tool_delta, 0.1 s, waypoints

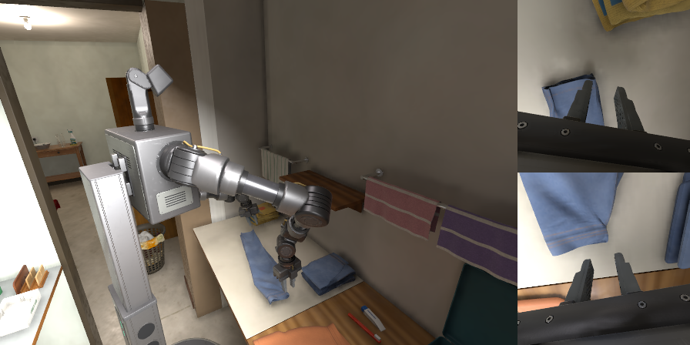R 85 796 843, 4 100 5, 84 -6 54, 31. L -72 799 1375, 24 96 12, 97 -23 -7, 32. Base. Camera 874, -2 33 94, 100 5 0

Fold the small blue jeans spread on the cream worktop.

R503489496502503473500 L498489495502498524499 B500500500
